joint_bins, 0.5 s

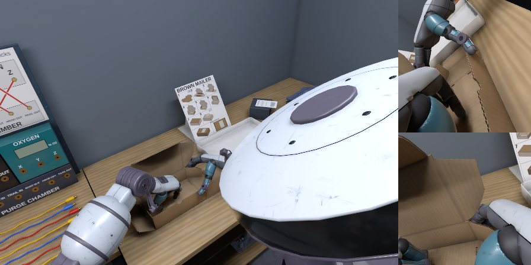R joints 40 47 -24 120 48 -51 72, 669 -142 56, 10 76 -64, 98 -20 -9, 119, tips 26 -20 147, 29 143 143, 6 141 144. L joints 78 36 -62 109 63 -63 -22, 671 -17 24, 22 3 -98, -17 99 0, 32, tips 21 -22 153, 21 -94 155, 9 -54 92. Torso joints 455. Base. Camera 16 202 808, 70 -42 -57, -56 -82 -9

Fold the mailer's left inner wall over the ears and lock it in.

126 128 130 131 122 127 133 255 130 132 128 127 125 129 127 126 129 128 128 128 128 128 128 128 36 128 128 128 128 128 128 128 128 128 128 128 128 128
